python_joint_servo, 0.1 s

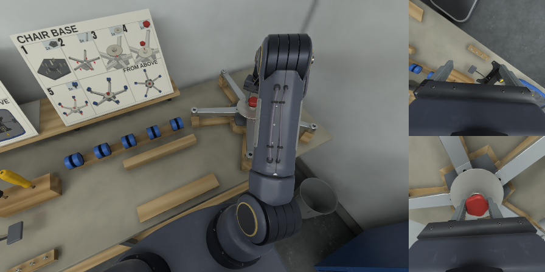R joints 10 41 -35 73 7 59 15, 490 -492 898, 0 0 -100, 80 60 0, 47. L joints -21 -26 -36 110 -35 87 16, 228 423 1083, 0 0 -100, -48 88 0, 110. Torso joints 505. Base. Camera 37 -31 1507, 51 -24 -82, -43 -90 0
right.servo_j([0.174, 0.718, -0.615, 1.279, 0.126, 1.033, 0.256])
right.gripper.move(0.047)
left.servo_j([-0.369, -0.458, -0.633, 1.920, -0.606, 1.517, 0.286])
left.gripper.move(0.110)
torso.move(0.505)
base.move(0.000, 0.000, 0.000)

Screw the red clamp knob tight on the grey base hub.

right.servo_j([0.112, 0.747, -0.735, 1.284, 0.229, 1.040, 0.730])
right.gripper.move(0.037)
